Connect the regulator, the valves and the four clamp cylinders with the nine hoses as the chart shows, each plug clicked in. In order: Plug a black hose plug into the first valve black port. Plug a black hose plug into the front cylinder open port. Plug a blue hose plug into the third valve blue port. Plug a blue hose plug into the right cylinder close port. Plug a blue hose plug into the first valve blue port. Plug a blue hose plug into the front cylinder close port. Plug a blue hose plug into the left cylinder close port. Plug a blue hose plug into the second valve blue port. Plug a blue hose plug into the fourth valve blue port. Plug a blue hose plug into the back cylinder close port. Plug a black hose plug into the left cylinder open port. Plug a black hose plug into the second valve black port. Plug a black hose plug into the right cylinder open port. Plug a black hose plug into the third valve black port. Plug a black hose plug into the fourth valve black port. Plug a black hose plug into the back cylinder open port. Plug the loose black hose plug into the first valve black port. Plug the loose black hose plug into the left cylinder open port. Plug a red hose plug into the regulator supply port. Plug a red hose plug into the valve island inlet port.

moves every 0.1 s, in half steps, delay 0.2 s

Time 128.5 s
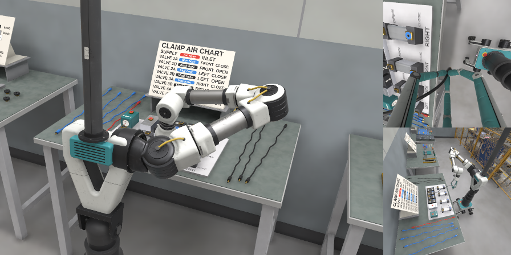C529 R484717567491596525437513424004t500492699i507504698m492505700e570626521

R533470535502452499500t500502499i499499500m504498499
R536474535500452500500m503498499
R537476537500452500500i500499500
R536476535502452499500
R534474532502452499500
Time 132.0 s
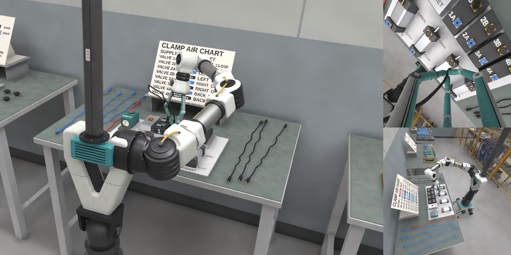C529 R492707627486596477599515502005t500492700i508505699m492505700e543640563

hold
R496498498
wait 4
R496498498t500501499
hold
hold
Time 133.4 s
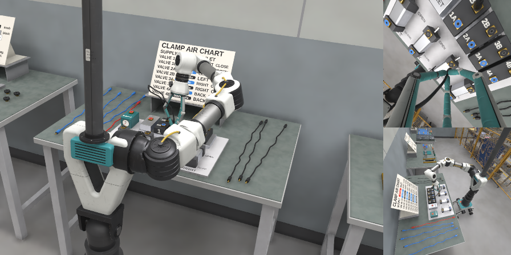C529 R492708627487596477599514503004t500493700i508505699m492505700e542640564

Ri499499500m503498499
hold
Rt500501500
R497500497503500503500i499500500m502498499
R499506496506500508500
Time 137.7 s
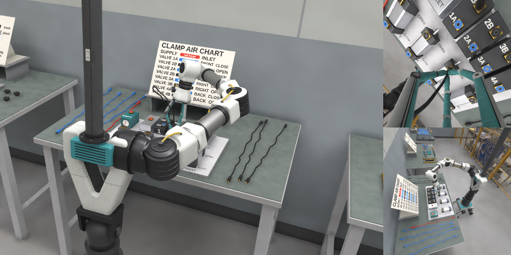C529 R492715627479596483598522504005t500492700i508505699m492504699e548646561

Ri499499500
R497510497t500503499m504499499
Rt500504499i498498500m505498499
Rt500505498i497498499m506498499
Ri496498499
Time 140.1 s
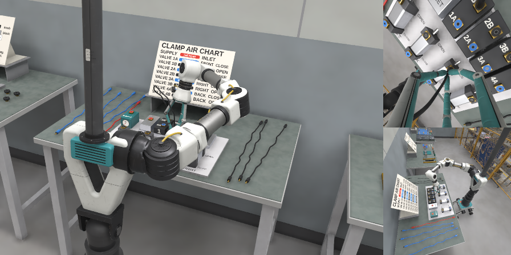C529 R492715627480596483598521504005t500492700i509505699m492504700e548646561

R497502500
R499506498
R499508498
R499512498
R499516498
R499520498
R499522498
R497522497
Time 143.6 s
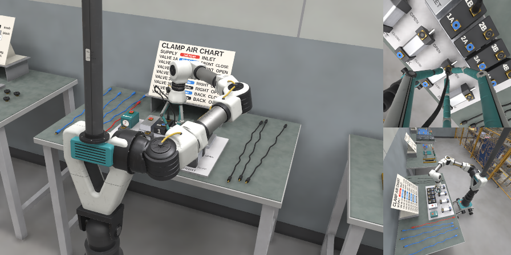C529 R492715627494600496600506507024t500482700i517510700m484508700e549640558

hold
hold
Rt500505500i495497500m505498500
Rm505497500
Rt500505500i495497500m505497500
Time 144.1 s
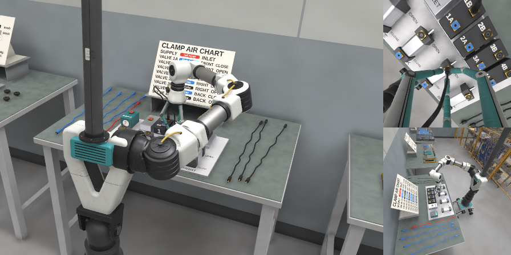C529 R492715627495600496600506506022t500483700i515509700m485508700e549639558

Rt500505500i495497500m505497500
Rt500505500i495497500m505497500
Rt500505500i495497500m505497500
R497498500t500501500i499500499m501499499
Rt500508497i489494495m512494495
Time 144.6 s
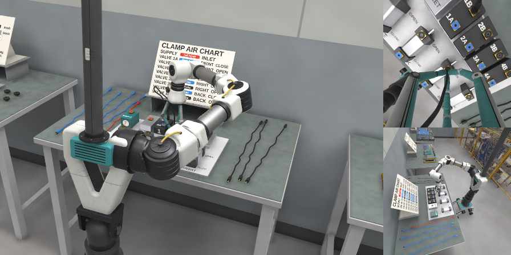C529 R492715627494600496600506506005t500491700i508504700m492504700e549639558

Rt500509497i488493495m512493495
hold
R499498498i489494496
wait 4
R500500500
hold
hold
hold
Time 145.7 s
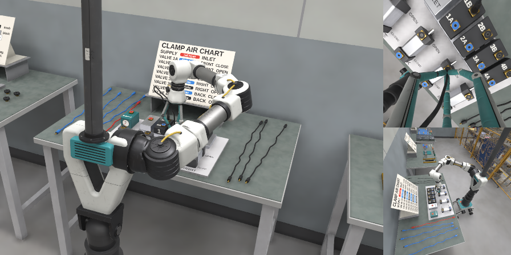C529 R492715627494600496600506507004t500492700i507504700m492504700e549639558

R499502498
R499506498
R496508498
R496510498
R497514500
R497516500
R497520500
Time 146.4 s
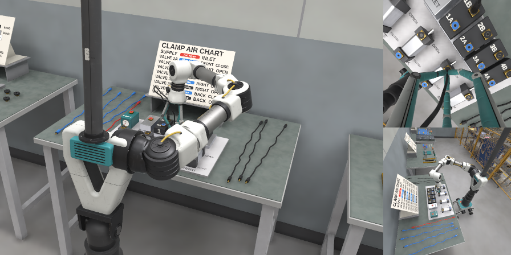C529 R492715627494600497600506506004t500492700i507504700m492504700e549639558

R497520500
hold
hold
R498510501
R498506501
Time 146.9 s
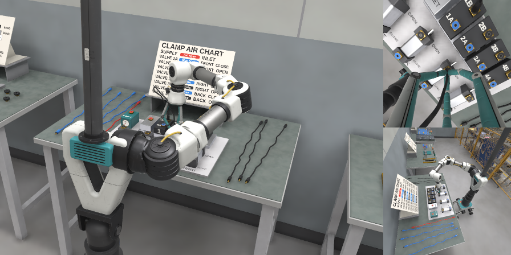C529 R492716627494600497600506506004t500492700i507504700m492504700e549640559

R498502501
R498500501
R499496498
R499492498
R499492498
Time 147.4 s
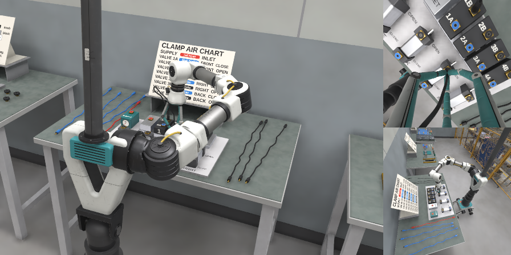C529 R492716627494600496600506506004t500492700i507504700m492504700e549640559

hold
hold
R497498500t500508497m511494496
Rt500506498i492496497m509496497
R501498502t500498499i501501499m500501498
R504494505t500498500i501501500m500501499
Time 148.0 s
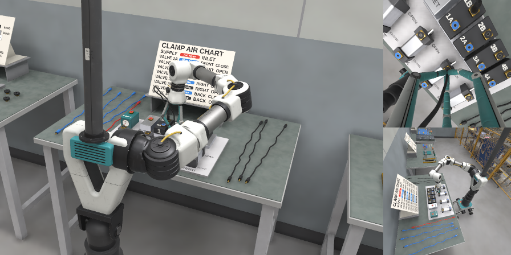C529 R492716627494600496600506506003t500492700i507504700m492504700e549640558

R509488511t500492500i507504500m494504499
R514484514t500496500i504502500m497503500
R519480521t500492500i507504500m493504500
R526478525t500490500i509505500m491505500
R534472524t500486500i513508500m488507500
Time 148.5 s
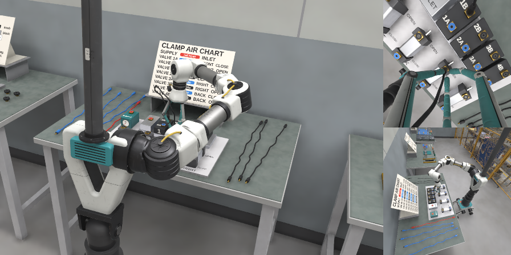C529 R494714629494600496600506506015t500485699i512507699m488507699e549639559

R544468519t500499500i502501500m499501500
R556464509t500499500i502501500m498501500
R568464499500498500500t500497500i503502500m497502500
R581468486500492500500t500492500i507504500m493504500
R592474474500486500500t500499500i502501500m498501500
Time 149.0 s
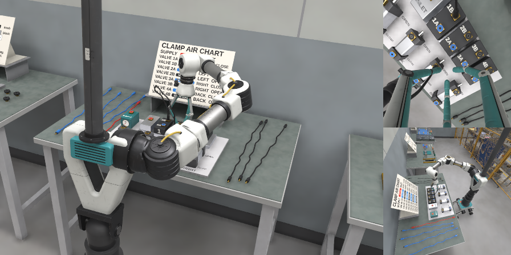C529 R501709634494600496600506507034t500476700i521512699m480512699e549638558

R601478459499480498500t500499500i501501500m499501500e550494447
R606478450499476498500t500503500i498499500m502499500
R608480443499474498500t500504499i495497499m505497499
R606482440500474500500t500502500i498499500m502499500
R589488448500476500500t500504499i496498499m504498499
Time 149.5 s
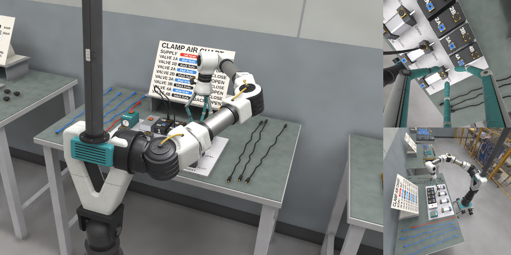C529 R523704627495600495598506518044t500472700i525514700m475514699e558637549

R570494459500480500500t500500501i500500501m499500500
R540498476
R517498489m499501501
hold
hold
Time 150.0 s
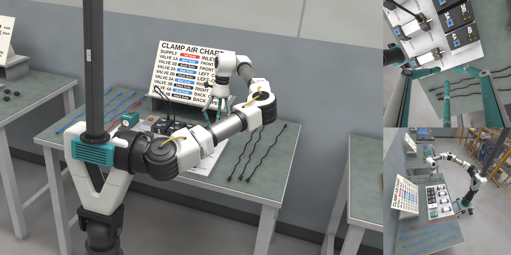C529 R539702619495600495595506532039t500474700i522513700m477513699e567638537

hold
hold
R496494495e500500500
R495482494e502498499
R495466494e500492500
R496450495502500499500e497484500
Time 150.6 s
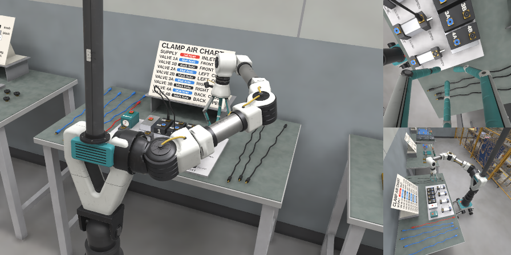C529 R539702618495600495595506532039t500474700i522513700m477513700e567638536

R497436497e494478502
R496440498e493474503
R496442498e491468505
R497446500e491462502
R497444500e491458502
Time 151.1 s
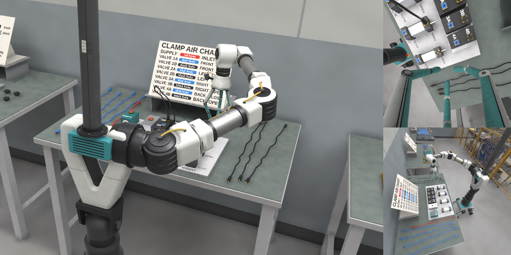C529 R539691618496600496595506532039t500474700i522513700m477513700e566634536

R497442500e491456502
R497442500e493458501
R497450497e494462502
R497450497e496462501
R499446498e496458501
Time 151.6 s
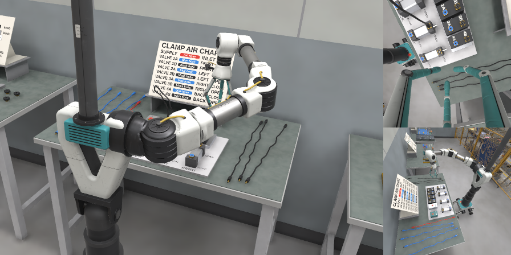C529 R539680618496600495595505532039t500474700i522513700m477513700e564625536

R497440500e494454502
R497442500e494454505
R496444498e495456504
R496448498e497458503
R496444498500500500500e497458503
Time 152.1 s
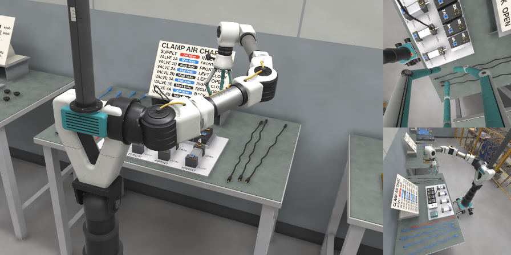C529 R539669618496600495595505532039t500474700i522513700m477513700e563616536

R496446498e497458505
R497452500e498462504
R497466500
hold
Re500500503
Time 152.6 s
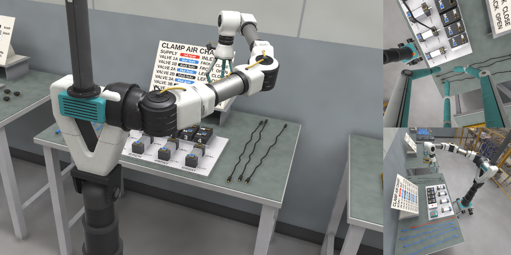C529 R539660618496600495595506532039t500474700i522513700m477513700e562607537

hold
hold
hold
hold
B500503501
B501513504
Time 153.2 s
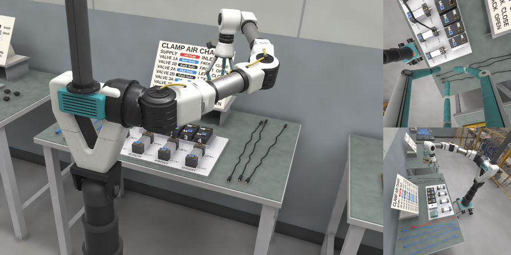C529 R539658618496600495595506532039t500474700i522513700m477513700e562606537

B501526508
R487494503499500498500 B502540512
B502552516
R481492502 B503560519
B502564520
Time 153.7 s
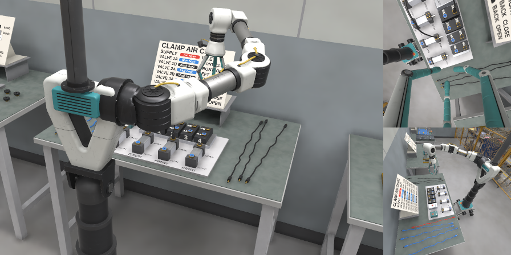C529 R527658624495600495594506535039t500474700i522513700m477513700e552605544

B502565521
B502563520
B503558519
B502550516
B502540513
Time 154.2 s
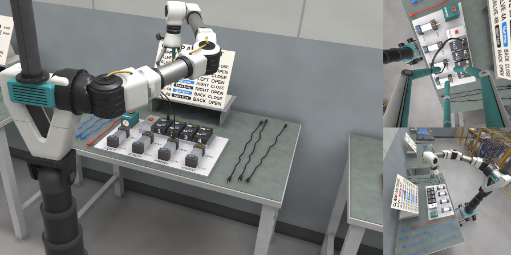C529 R487657640497600494591505541039t500474700i522513700m477513700e518605562

B501527509
B501513505
hold
hold
hold
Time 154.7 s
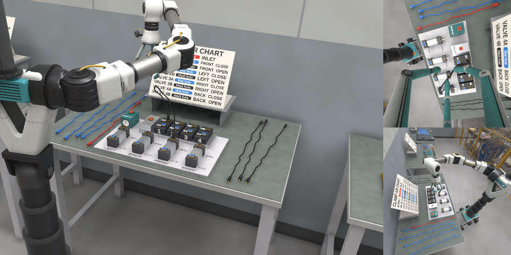C529 R463657648497600494589505544039t500474700i522513700m477513700e499606570

hold
hold
hold
hold
hold
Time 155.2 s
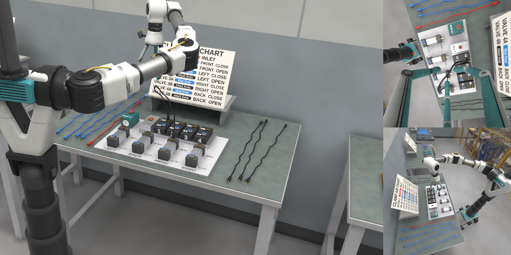C529 R466658648496600494590506544039t500474700i522513700m477513700e499606571

hold
hold
R490500498500508500500
R477504498500518497500
R462508497500530497500
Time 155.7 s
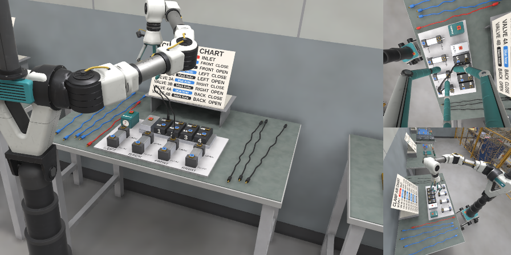C529 R465658648497600494589506544039t500474700i522513700m477513700e498605571

R451510496500540497500
R443510497500546497500
R441510497502548496500
R440510499501548494500
R442510498501550494500
